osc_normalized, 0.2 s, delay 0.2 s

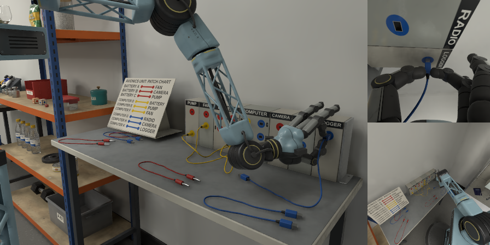R 484 -853 151, 59 -80 9, -4 9 100, 7, tips 0 -18 158, 30 94 177, 0 13 159, -30 94 177. Base. Camera -469 -713 412, 92 31 -24, 32 -95 -1

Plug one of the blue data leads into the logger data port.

[0.017, -0.001, -0.004, 0.010, 0.036, 0.199, 1.00, 0.000, 0.000, 0.000, 0.000, 0.000, 0.000, 0.000, 0.000, 0.000, 0.000, 0.000, 0.000, 0.000, 0.000, 0.000]
